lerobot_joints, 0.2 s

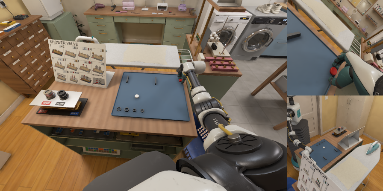R joints 33 37 55 32 -56 -1, 544 -580 23, 0 1 -100, 95 -33 0, 37, tips 15 21 125, 24 73 125, 6 72 126, -10 40 66, -21 39 59. Torso joints 405. Base. Head -25 50. Camera 66 -38 643, 57 -27 -77, -42 -91 0
{"j1.pos": 33.2, "j2.pos": 37.0, "j3.pos": 55.1, "j4.pos": 31.6, "j5.pos": -56.3, "j6.pos": -1.4, "grip.pos": 38, "thumb_x.pos": 15.4, "thumb_y.pos": 21.1, "thumb_z.pos": 124.6, "index_x.pos": 23.7, "index_y.pos": 73.0, "index_z.pos": 125.2, "middle_x.pos": 6.2, "middle_y.pos": 72.4, "middle_z.pos": 125.8, "ring_x.pos": -9.8, "ring_y.pos": 40.3, "ring_z.pos": 66.2, "little_x.pos": -21.0, "little_y.pos": 38.7, "little_z.pos": 59.2, "t1.pos": 405.0, "forward.pos": 0.0, "left.pos": 0.0, "turn_left.pos": 0.0, "pan.pos": -25.0, "tilt.pos": 50.0}

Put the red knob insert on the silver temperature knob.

{"j1.pos": 33.2, "j2.pos": 37.0, "j3.pos": 55.0, "j4.pos": 31.6, "j5.pos": -56.3, "j6.pos": -1.4, "grip.pos": 30, "thumb_x.pos": 15.4, "thumb_y.pos": 26.1, "thumb_z.pos": 124.6, "index_x.pos": 23.7, "index_y.pos": 68.0, "index_z.pos": 125.2, "middle_x.pos": 6.2, "middle_y.pos": 66.4, "middle_z.pos": 125.8, "ring_x.pos": -9.9, "ring_y.pos": 40.4, "ring_z.pos": 66.4, "little_x.pos": -20.6, "little_y.pos": 38.8, "little_z.pos": 59.2, "t1.pos": 405.0, "forward.pos": -0.1, "left.pos": 0.0, "turn_left.pos": 0.0, "pan.pos": -24.9, "tilt.pos": 50.0}
